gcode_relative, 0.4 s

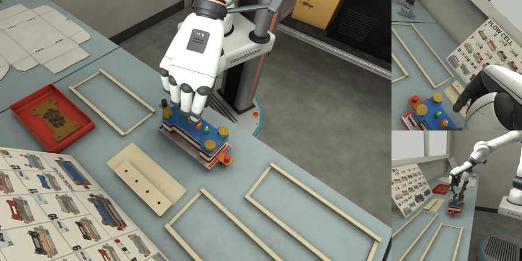R 429 464 146, 0 -1 -100, 80 60 -1, 17, tips 21 39 177, 21 94 178, 9 62 105, -14 57 94, -31 55 84. Base. Camera 633 753 561, -32 -48 -82, -85 53 2

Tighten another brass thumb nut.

G91 G1 X18.1 Y-24.3 Z0.0 A-0.4 B-0.3 C15.4 S17.2
